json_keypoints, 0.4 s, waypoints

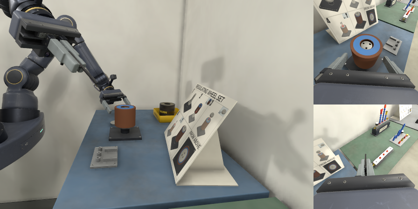R 439 -433 349, 62 -51 -59, -63 -77 0, 4. L 522 113 121, 46 -70 -55, -84 -54 0, 110. Base. Camera 520 -819 363, 19 96 -23, 98 -19 4
{"right": {"points": [364.4, -371.6, 419.7, 446.9, -423.9, 348.8, 431.4, -442.8, 348.9]}, "left": {"points": [467.6, 196.9, 186.5, 467.9, 77.5, 120.6, 576.9, 148.0, 121.0]}, "base": [0.0, 0.0, 0.000]}

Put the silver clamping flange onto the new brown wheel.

{"right": {"points": [364.3, -371.1, 420.1, 445.5, -424.9, 349.2, 432.5, -440.8, 349.3]}, "left": {"points": [419.3, 287.6, 196.8, 439.4, 176.9, 127.1, 525.1, 248.7, 127.3]}}
